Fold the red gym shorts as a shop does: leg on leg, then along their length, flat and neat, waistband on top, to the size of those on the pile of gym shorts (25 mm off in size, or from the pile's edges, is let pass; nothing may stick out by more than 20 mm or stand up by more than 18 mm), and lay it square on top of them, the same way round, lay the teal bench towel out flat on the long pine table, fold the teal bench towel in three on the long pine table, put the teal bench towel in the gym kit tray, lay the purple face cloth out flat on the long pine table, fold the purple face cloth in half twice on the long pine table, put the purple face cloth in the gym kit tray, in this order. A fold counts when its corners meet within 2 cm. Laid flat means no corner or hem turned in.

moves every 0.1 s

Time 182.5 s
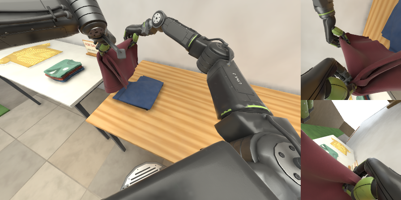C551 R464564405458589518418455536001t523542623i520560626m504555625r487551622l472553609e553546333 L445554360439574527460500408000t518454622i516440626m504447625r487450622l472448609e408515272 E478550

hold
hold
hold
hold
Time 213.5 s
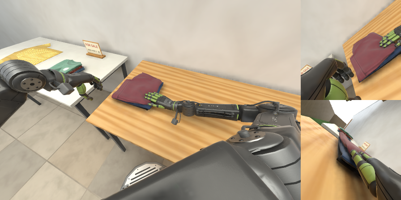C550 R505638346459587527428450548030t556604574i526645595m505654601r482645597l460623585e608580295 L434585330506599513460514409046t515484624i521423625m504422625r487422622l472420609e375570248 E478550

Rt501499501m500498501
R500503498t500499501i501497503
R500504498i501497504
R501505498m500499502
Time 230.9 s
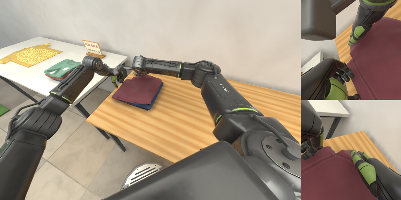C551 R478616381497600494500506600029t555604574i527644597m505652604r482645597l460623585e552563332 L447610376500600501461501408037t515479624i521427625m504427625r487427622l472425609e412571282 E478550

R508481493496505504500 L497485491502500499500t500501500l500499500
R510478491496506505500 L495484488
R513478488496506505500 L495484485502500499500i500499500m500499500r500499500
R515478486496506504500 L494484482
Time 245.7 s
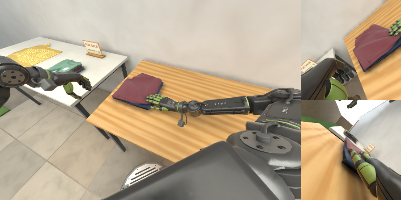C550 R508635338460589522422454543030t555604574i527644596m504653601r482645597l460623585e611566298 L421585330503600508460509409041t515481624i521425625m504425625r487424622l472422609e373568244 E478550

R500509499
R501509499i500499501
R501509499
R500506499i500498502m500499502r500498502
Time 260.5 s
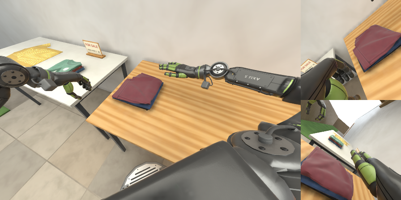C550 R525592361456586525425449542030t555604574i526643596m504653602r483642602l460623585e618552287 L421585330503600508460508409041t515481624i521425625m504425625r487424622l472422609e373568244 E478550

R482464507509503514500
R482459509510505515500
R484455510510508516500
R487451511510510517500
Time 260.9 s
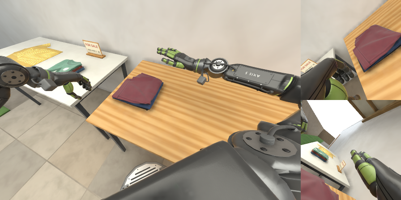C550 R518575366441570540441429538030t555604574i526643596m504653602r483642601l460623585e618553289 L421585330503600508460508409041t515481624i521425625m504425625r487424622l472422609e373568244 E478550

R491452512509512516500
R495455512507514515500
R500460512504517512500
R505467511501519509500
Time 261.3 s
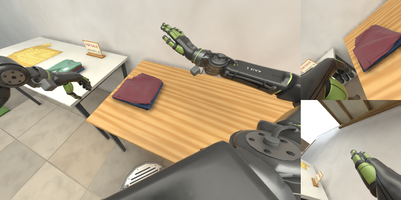C550 R516555372439552559467415540030t555604574i526643596m504653602r483642601l460623585e617554291 L421585330503600508460508409041t515481624i521425625m504425625r487424622l472422609e373568244 E478550

R507477508497519506500
R509488505493519502500
R510499501489517498500e496497508 Le500500501
R509510498485516496500e495497510
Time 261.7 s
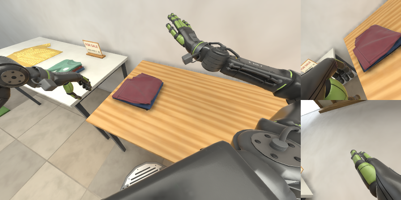C550 R520550375454557569483419556030t555604574i526643596m504653602r483642601l460623585e615554294 L421585330503600508460508409041t515481624i521425625m504425625r487424622l472422609e373568244 E478550

R508518498479514497500e492499514
R504527499473513499500e488501519
R500529498471512501500e486500522
R496530493470510501500e484499523
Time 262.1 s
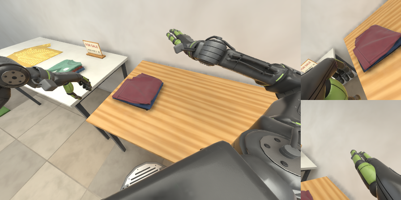C550 R523561375468580551495445583030t555604574i526643596m504653602r483642601l460623585e610554301 L421586330503600508460509409041t515481624i521425625m504425625r487424622l472422609e373568244 E478550

R494529486470509500500
R492526481470508499500
R490522479472507499500
R489518479474507499500
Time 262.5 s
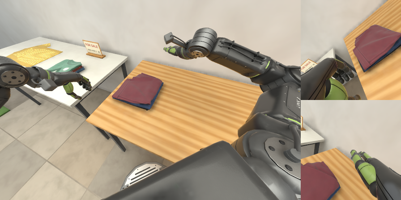C550 R520574367472595515506486599030t555604574i526643596m504653602r483642601l460623585e603553310 L421585330503600508460509409041t515481624i521425625m504425625r487424622l472422609e373568244 E478550

R490514479477506498500
R492510479480504497500
R494507481484502497500
R496504485488502497500
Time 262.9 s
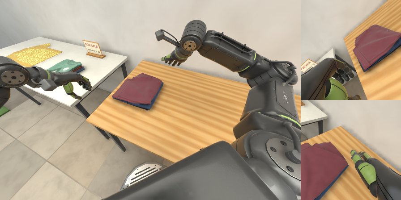C550 R517579357476596488513515598030t555604574i526643596m504653602r483642601l460623585e596553316 L421585330503600508460509409041t515481624i521425625m504425625r487424622l472422609e373568244 E478550

R497501489492501498500
R499500494496500499500
Rr500499500
R500499499r499503496
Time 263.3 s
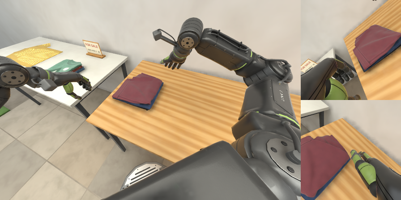C550 R516580354478596481514523596030t555604574i526643596m504653602r483641602l460623585e594553318 L421585330503600508460509409041t515481624i521425625m504425625r487424622l472422609e373568244 E478550

hold
hold
hold
Rr500501498
Rt506497502i500497504m500499501
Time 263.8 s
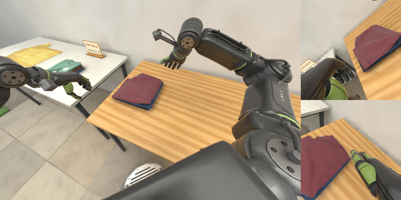C550 R516580354478596481514523596030t555604574i526643596m504653602r483641602l460623585e594553318 L421585330503600508460509409041t515481624i521425625m504425625r487424622l472422609e373568244 E478550

Rt521476515i498492510m500491508r500502497l501500501
Rt519446534i496477521m500478517r502491507l503496505
Rt493419546i495468523m499467519r503481513l507489512
Rt448408537i497475517m499468515r504474516l509487513
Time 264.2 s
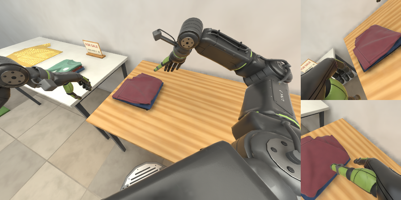C550 R516580354478596481514523596065t570542614i522618619m504626621r485627614l464617593e594553318 L421585330503600508460509409041t515481624i521425625m504425625r487424622l472422609e373568244 E478550

Rt446432519i498483509m500477508r503479510l509486512
Rt461462503m500485503l506492506
Rt486484497r501493502l503495503
Rt491494498r500495501l501498502
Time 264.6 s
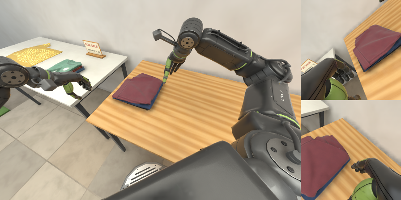C550 R516580354478596481514523596096t521489624i521606624m504607626r487609621l471605601e594553318 L421585330503600508460509409041t515481624i521425625m504425625r487424622l472422609e373568244 E478550

E502500
E516502
E540505
E561507
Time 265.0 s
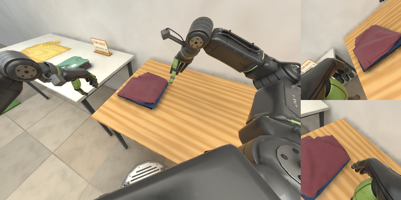C551 R527580352476596483523523595096t515488623i521606624m504606625r487607622l472604602e602553309 L431585337504600508452509413041t515481624i521425625m504425625r487424622l472422609e375568256 E483551

E566507
E548505
hold
hold
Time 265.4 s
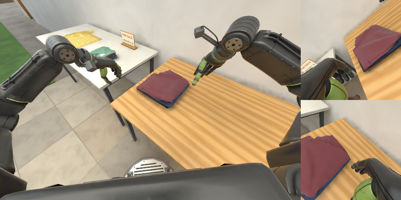C552 R551579344473596488541523588096t515488623i521606624m504606625r487607622l472604602e615552287 L453585348505600507436509424041t515481624i521425625m504425625r487424622l472422609e382567279 E495552

hold
hold
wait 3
B499498495
B496494485
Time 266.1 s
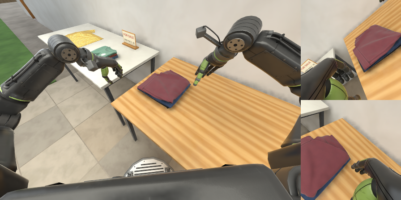C552 R552579344473596488542523588096t515488623i521606624m504606625r487607622l472604602e616552286 L454585348505600507435509424041t515481624i521425625m504425625r487424622l472422609e383567280 E495552

B493489474
B490484463
B487479453
B485476444
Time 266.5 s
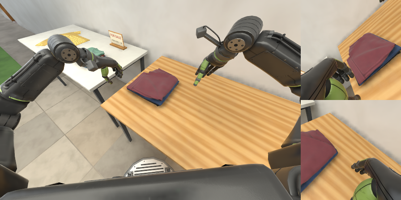C552 R552579343473596488542522588096t515488623i521606624m504606625r487607622l472604602e616552286 L454585348505600507435509424041t515481624i521425625m504425625r487424622l472422609e383567280 E495552

B482473436
B480471429
B479469425
B478468422
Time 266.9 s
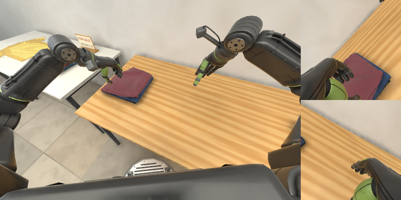C552 R552579343473596488542523588096t515488623i521606624m504606625r487607622l472604602e616552286 L454585348505600507435509424041t515481624i521425625m504425625r487424622l472422609e383567280 E495552

B477467420
B478468421
B479469423
B480470427
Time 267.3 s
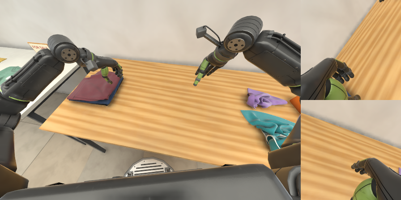C552 R551579343473596488542523588096t515488623i521606624m504606625r487607622l472604602e615552286 L454584348505600507435508424041t515481624i521425625m504425625r487424622l472422609e382567280 E495552

B481472433
B483475440
B486478448
B488482457
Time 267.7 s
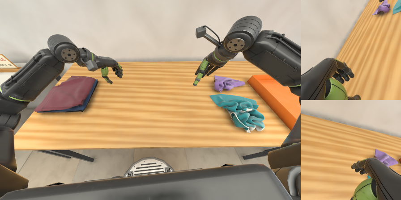C552 R551579344473596488542523588096t515488623i521606624m504606625r487607622l472604602e615552287 L453584348505600507435508424041t515481624i521425625m504425625r487424622l472422609e382567280 E495552

B491486467
B495491478
B498496490
B499496498
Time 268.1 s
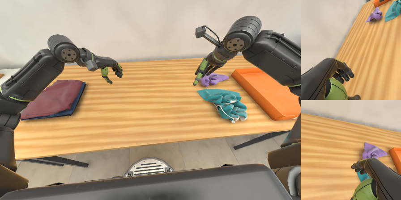C552 R551579344473596488542523588096t515488623i521606624m504606625r487607622l472604602e614552287 L453585349505600507435508424041t515481624i521425625m504425625r487424622l472422609e382567280 E495552

B500491501
R501499498 B500484501
B500476500
B500469500
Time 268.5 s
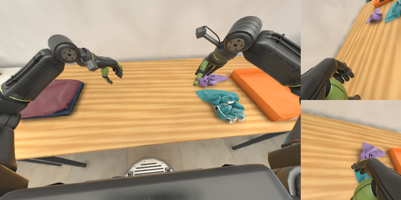C552 R552579344474596488542522588096t515488623i521606624m504606625r487607622l472604602e617552286 L454585348506600507435509424041t515481624i521425625m504425625r487424622l472422609e384567280 E495552

B500462500
B500456500
B500451500
B500446500
